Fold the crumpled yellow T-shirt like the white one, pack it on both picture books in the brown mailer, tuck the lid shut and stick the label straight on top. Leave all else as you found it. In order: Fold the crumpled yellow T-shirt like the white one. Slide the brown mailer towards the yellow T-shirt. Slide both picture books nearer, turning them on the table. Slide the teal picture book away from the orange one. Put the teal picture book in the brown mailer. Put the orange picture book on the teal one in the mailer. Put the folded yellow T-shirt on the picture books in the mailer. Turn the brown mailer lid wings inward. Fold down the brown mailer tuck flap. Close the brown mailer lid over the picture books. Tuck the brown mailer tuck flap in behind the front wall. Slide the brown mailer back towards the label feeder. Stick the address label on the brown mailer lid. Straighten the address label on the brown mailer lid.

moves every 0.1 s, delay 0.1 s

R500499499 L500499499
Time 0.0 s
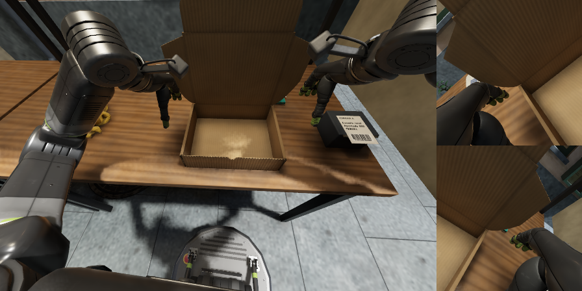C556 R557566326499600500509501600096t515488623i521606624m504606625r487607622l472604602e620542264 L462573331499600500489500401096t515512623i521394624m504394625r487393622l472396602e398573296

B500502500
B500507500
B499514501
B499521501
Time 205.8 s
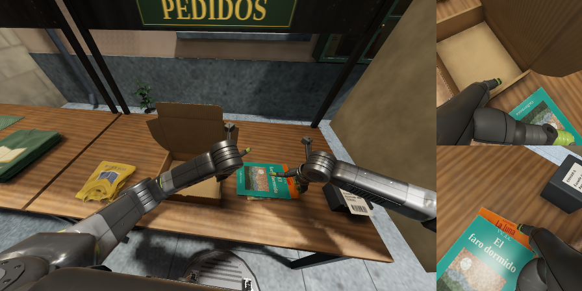C546 R565638333445577531583554514096t515463606i525636606m510640614r484636606l465620590e625576261 L519620333567570525574441466096t580510604i525364606m504357612r484364607l465381590e440610299

R500500518508498505500 L539515524e533492505
R500501516508498504500 L531522522e524496501
R500503513506498503500 L520529516e514502497
R499505509 L509533510e504506493
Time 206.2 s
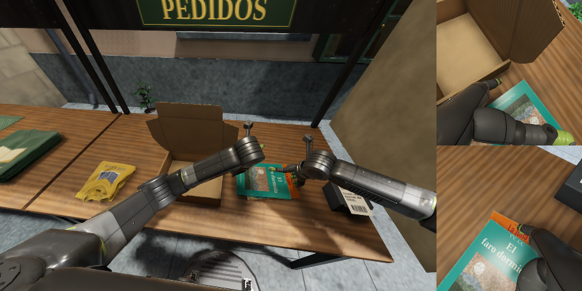C546 R565638339440571536579557520096t515463606i525636606m510640614r484636606l465620590e625577260 L534626341567570526574442466096t580510604i525364606m504357612r484364607l465381590e451607301

R498508505 L503535505e500509492
R498508502 L499531502
R498507500 L498525500500499500500
R499503500 L498514499
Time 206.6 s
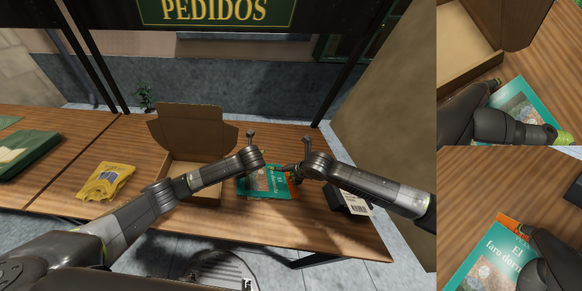C546 R565641342438569537579558523096t515463606i525636606m510640614r484636606l465620590e624578261 L537638345567570526574442466096t580510604i525364606m504357612r484364607l465381590e452610299

L499506499
hold
hold
hold
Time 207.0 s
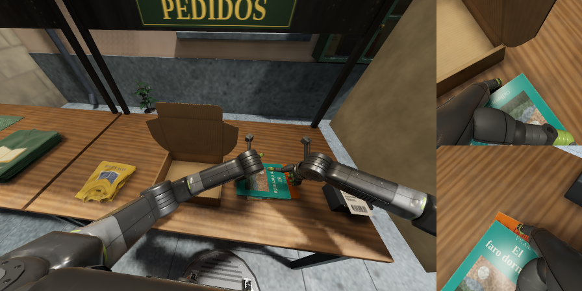C546 R565642343438569537579558523096t515463606i525636606m510640614r484636606l465620590e624579261 L536642345566570526574442467096t580510604i525364606m504357612r484364607l465381590e452611297

hold
hold
R498498499 L498498500
hold
hold
R499498500
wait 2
R499500499 L499500499
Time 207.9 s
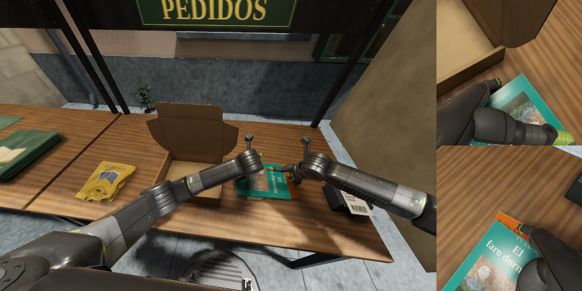C546 R565642343438569538579558523096t515463606i525636606m510640614r484636606l465620590e624579261 L536642345567570526574442467096t580510604i525364606m504357612r484364607l465381590e452611297

R499501498 L499501499
R499503498 L499503498
R498504498 L499504498
R498504498 L499505498
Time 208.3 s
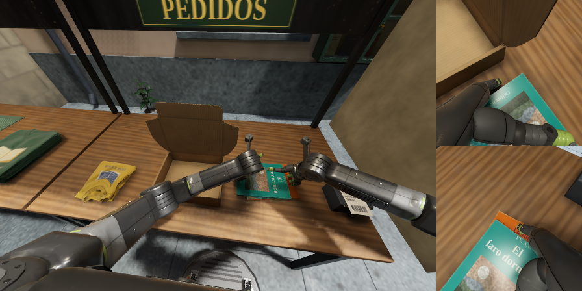C546 R565643343438569538579558523096t515463606i525636606m510640614r484636606l465620590e624579261 L536643345567570526574442467096t580510604i525364606m504357612r484364607l465381590e452612297

R498503498 L499504498
R499502498 L498503498
R499501498 L498502498
Rr500500501
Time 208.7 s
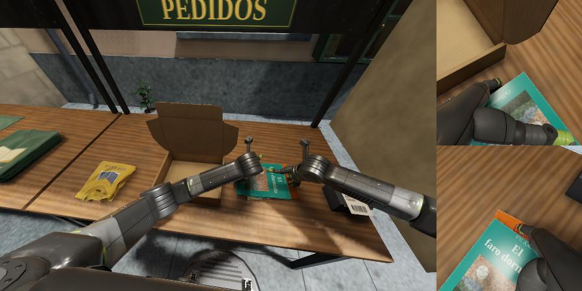C546 R564644342438569538579558523096t515463606i525636606m510640614r484636606l465620590e623580261 L536645344567570526574442467096t580510604i525364606m504357612r484364607l465381590e452612296

Rr500498503
Rr499497504
Rr498498502
Rr497499501
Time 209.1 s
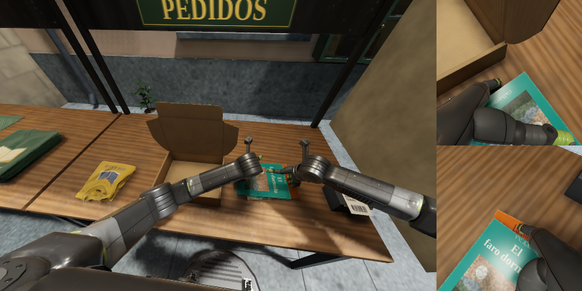C546 R565644342439570538579557522096t515463606i525636606m510640614r485635608l465620590e623580261 L536645344567570526574442467096t580510604i525364606m504357612r484364607l465381590e452613296

R498500500r496502498
R497500500r495504495 L500499499
R496501499 L501499499
R496501499r496504495 L503498499
R495501499r497502497 L504498500
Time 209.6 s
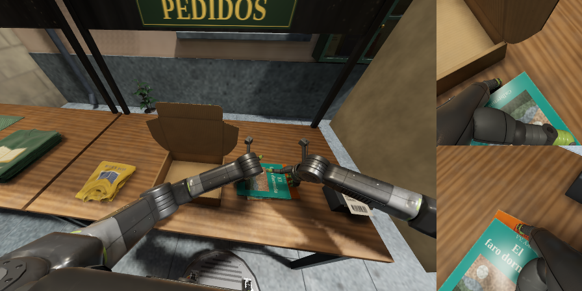C546 R564644342439570538579557523096t515463606i525636606m510640614r483637605l465620590e623580262 L536645344567570526574442467096t580510604i525364606m504357612r484364607l465381590e452613296

R495501499r498500500 L505498500
R494501499r499497503 L504499499
R494500499r499495505 L503499499
R494500499500500502500r500496505 L502499499r500501500
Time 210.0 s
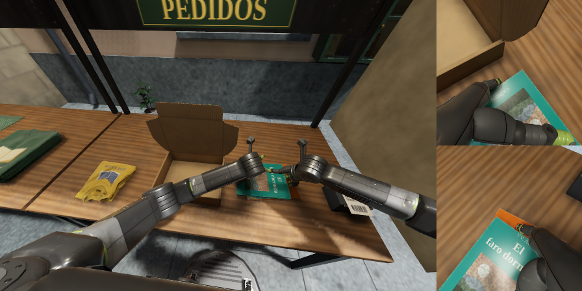C546 R563644342439570538579557523096t515463606i525636606m510640614r483640602l465620590e623581262 L538645344566570526574442467096t580510604i525364606m504357612r484363606l465381590e454612296

R494500499r499496505 L502499499m499501500
Rr500495505 Lm499501500r500502501
Rr500492507 Lr500504503
Rr499494505 Lm500503502r501506505
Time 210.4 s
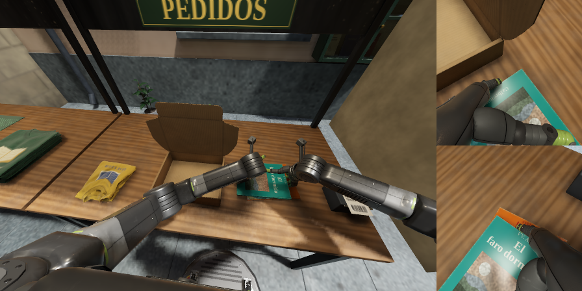C546 R562644343439570538579557522096t515463606i525636606m510642612r484638605l465620590e622581263 L539645344566570526575442467096t580510604i525364606m504356610r484362604l465381590e455612296

Rr498497502 Lm500505503r501507507
Rr497500499 Lm501506504r501506506
Rr496502497 L501498500m501505505
R495498499 L502496500r502506505
R496496499r496499500 L502494499m501505505
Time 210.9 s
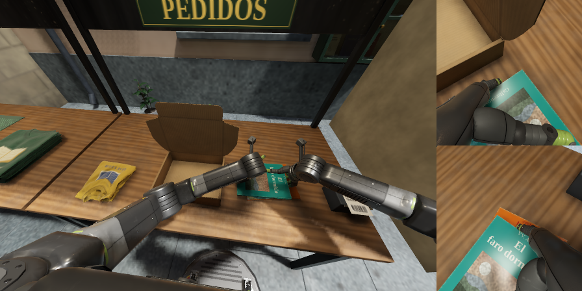C546 R562644343439570538579557522096t515463606i525636606m510643611r484638604l465620590e622581263 L539645344566571526575442467096t580510604i525364606m504359612r484364607l465381590e455612296

R496492498r497496503 L502491499m501503503r502504503
R495488498r500493506 L502488498m500501502r501502501
R495486498r504491508 L501487498m499500500r500499498e500495505
R496487498m500499501r506493507 L500486497m499498497r498498497
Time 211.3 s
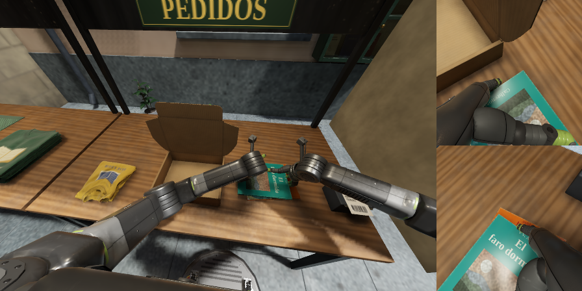C546 R562642342439570538579557522096t515463606i525636606m510641613r481638603l465620590e622580262 L539643344566570526575442467096t580510604i525364606m505359614r485365607l465381590e455611297

R499489498 L498489498m499497496r498497497
R499491498r501503498 L499490497m500498498r499499500
R500492498r498504496 L499493498
R500494498 L499494498
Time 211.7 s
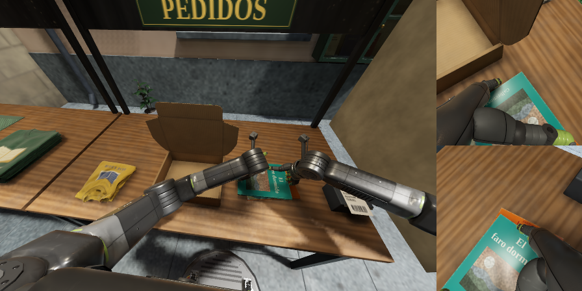C546 R561638342438569538578558523096t515463606i525636606m510640614r486632610l465620590e623579262 L539639344566570526574442467096t580510604i525364606m504357611r483363605l465381590e455610298

R500496499r499502498
hold
L499498499
hold
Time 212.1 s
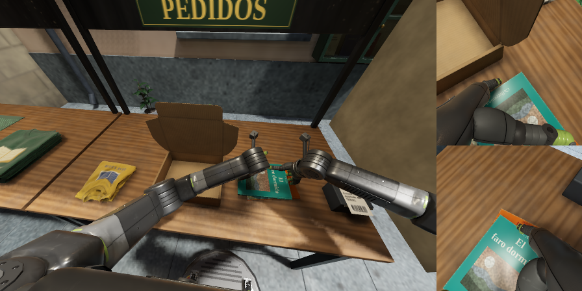C546 R561637341438569538578558523096t515463606i525636606m510640614r484636606l465620590e624578262 L539638343566570526574442467096t580510604i525364606m504357612r484364606l465381590e455610298

hold
Rm496501499 L499499499
Rm495502498
hold
Rm497502498
hold
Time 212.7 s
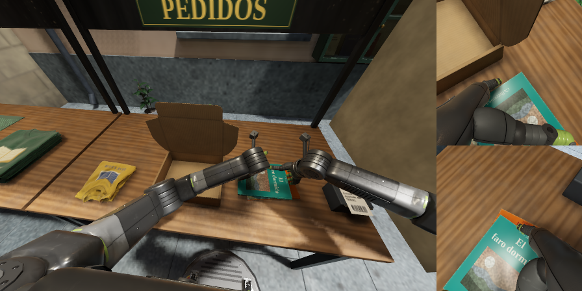C546 R561637341438569538578558523096t515463606i525636606m505641613r484636606l465620590e624578262 L539638343567570526574442467096t580510604i525364606m504357612r484364606l465381590e455610298

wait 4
R501500499 L498500500
R503501499 L497501501
R506504500500501500500 L496504502
R507505500 L496505502500501500500
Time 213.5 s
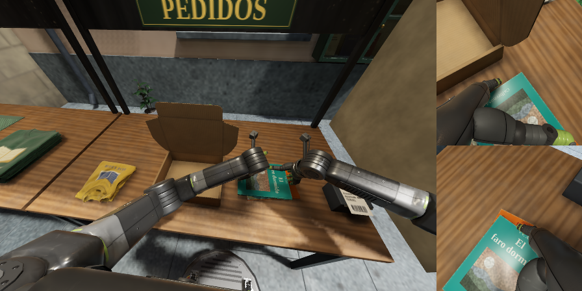C546 R562638341438569538578558523096t515463606i525636606m504642612r484636606l465620590e624578262 L539638343567570526574442467096t580510604i525364606m504357612r484364606l465381590e455610298

R506506500 L496506501
R504506500 L497506501
R501507499e500499500 L498508500
R500507499 L499508500
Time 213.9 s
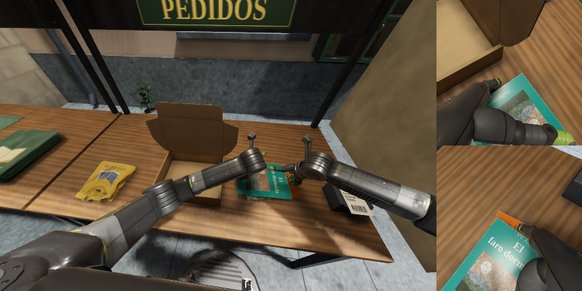C546 R564640342438569538578558522096t515463606i525636606m504642612r484636606l465620590e624579260 L538640344567570526574442466096t580510604i525364606m504357612r484364606l465381590e454611298

R499506499 L499508499
R498506500 L499507499
R498505499 L499506499
R498503499 L499504499
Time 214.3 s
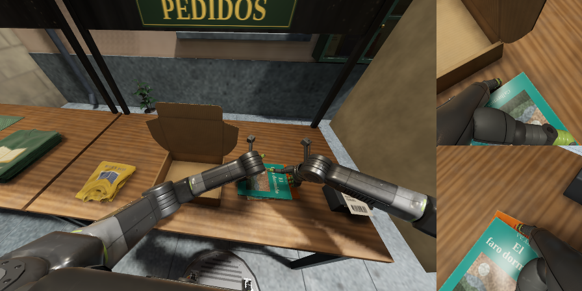C546 R565643342438569538578558522096t515463606i525636606m504642612r484636606l465620590e624579261 L538644344567570526574442466096t580510604i525364606m504357612r484364606l465381590e453612297

R499501499
Rr499501500
hold
Rr498501499
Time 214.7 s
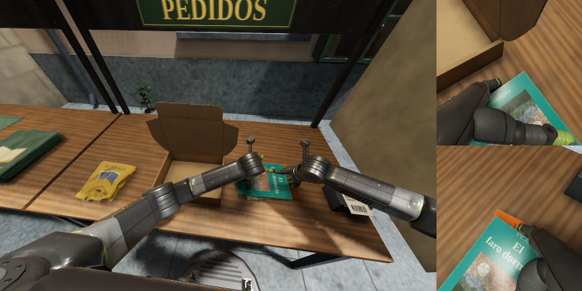C546 R564644342438569538578558522096t515463606i525636606m504642612r485636606l465620590e624580261 L538645345567570526574442466096t580510604i525364606m504357612r484364606l465381590e453612297

Rr497501499
R500501500r497502497 L499500499
R499503499r496502497 L500501499
Rr496503496 L500502499
Rr497502497
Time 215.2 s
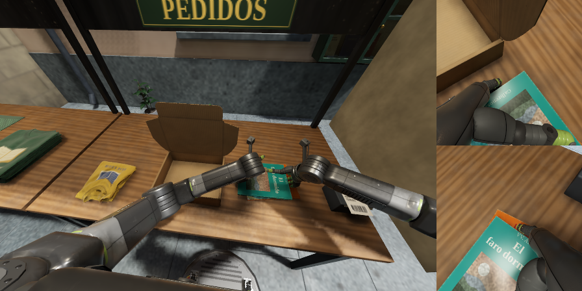C546 R564644342439569538579558522096t515463606i525636606m504642612r484636606l465620590e624580261 L538646344567570526574442466096t580510604i525364606m504357612r484364606l465381590e454612296

Rr497502498
R500503499500501501500m501499501r497500501
Rr498496505
Rr499496505
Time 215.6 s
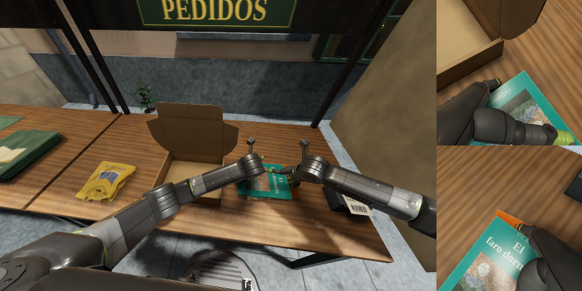C546 R564644342439569539579557522096t515463606i525636606m504642612r483637605l465620590e623580261 L538646344567570526574442466096t580510604i525364606m504357612r484364606l465381590e454612296

Rr499496505
Rm499501500r498497503
Rr498499500
Rr497504496 L499500501
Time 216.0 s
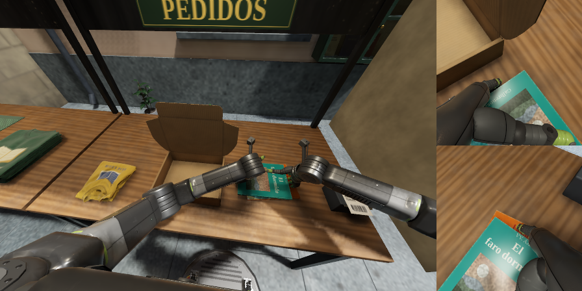C546 R565644342440570539580556521096t515463606i525636606m505642612r485635609l465620590e623580262 L538646344567570526574442466096t580510604i525364606m504357612r484364606l465381590e454612296

Rm499500499r497505496
R498502499m499502497
Rm499502497r497504496
Rm500501499r497504496
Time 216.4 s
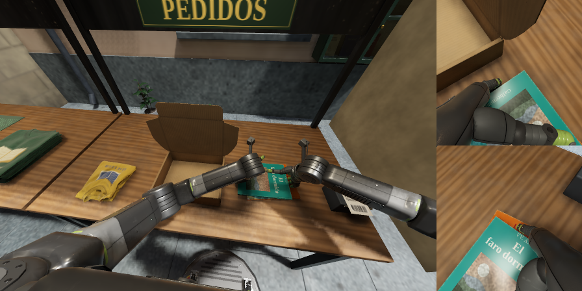C546 R564644342440570539580557521096t515463606i525636606m504642612r484636608l465620590e623580262 L539646345567570526574442466096t580510604i525364606m504357612r484364606l465381590e454612296

Rm500499501r497504495
R500503499 L501499500
R499503499 L501499500
R497503499r496504495 L503499499
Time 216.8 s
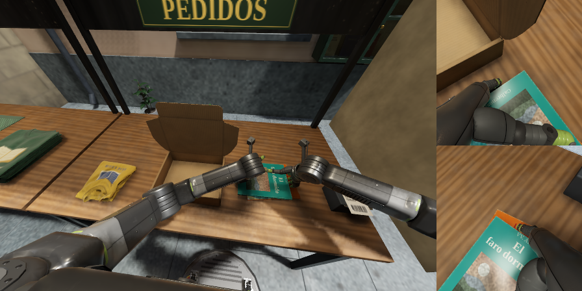C546 R564644342440570539579557521096t515463606i525636606m504643611r484637606l465620590e623580262 L539646345567570526574442466096t580510604i525364606m504357612r484364606l465381590e454612296

R496503499r496502497 L503500499
R496502499m501499502r496501498 L504500500
R496502499m501498503r496498501 L503500500l500501501
R495502499m501496504r497495505 L503499500r501501500l500502502
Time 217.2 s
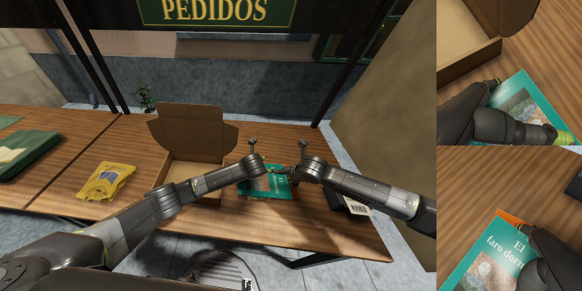C546 R564645342440570539580557521096t515463606i525636606m504644611r484639603l465620590e623581262 L540646345566570526574442466096t580510604i525364606m504357612r484363606l465380589e455612296

Rm500495504r497496505 L502499499r501501500l500503503
Rm499494504r498496505 Lm500501500l500504504
R495502499m498496503r498496505 Lm500502501r501502501l500505505
Rm497497502r499492507 Lm501502501r500503503l500506505
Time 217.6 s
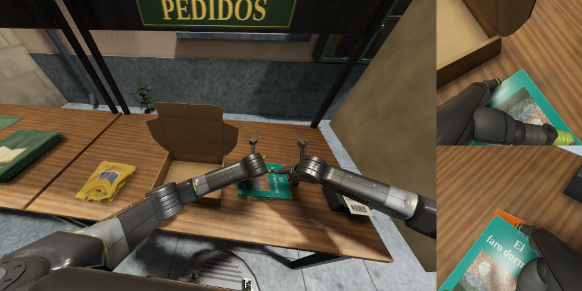C546 R563645342441570539580556521096t515463606i525636606m505643612r483639604l465620590e623581263 L540646345566571526575443466096t580510604i525364606m504357611r484363605l465380589e456612296

Rm497497502r499491507 Lm501502501r500504504
Rm497497501r499496503 Lm501502501l499504504
R496501499500499504500r499498501 L501500499500501497500r499504504l498499500
R496501498501498506500m498497502 L500499499500502495500m500501502r499504504l497497497
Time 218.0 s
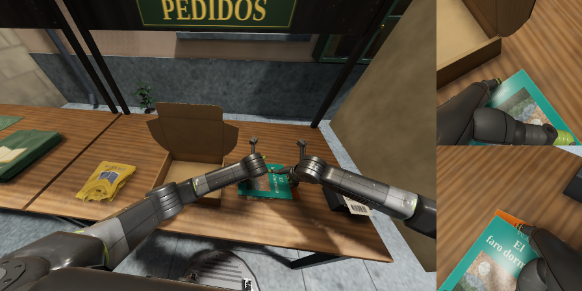C546 R563645342441571539580556521096t515463606i525636606m503643611r484638605l465620590e622581263 L540646345566571526575443466096t580510604i525364606m505358611r484364606l466384593e456612297

R499499498501497508500m500496503r499498501 L497498498500503493500m499502503l497496496
R501498497501496510500m501494505r499496503 L495497498500503491500m499504505r500506505l498497497e482505499
R503497497500495512500m502493506r500493505 L494497498499504490500m499504504r500505504
R503497497501495513500m502495506r500491507 L494496498499504489500r500502501l499497496
